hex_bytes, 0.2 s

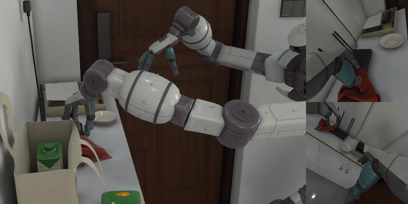R 36 569 1745, 0 100 0, -98 0 -19, 119, tips 21 -14 152, 30 130 154, 6 130 155. L -239 648 1347, 1 100 0, 82 -1 -58, 29, tips 21 -33 153, 30 -83 154, 6 -83 155. Camera 1679, 1 37 93, 100 -1 0

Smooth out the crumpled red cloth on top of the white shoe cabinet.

8028018008008007FF0008008008008008008008008008008037EC8558008007FFC15800800800800800800800800800
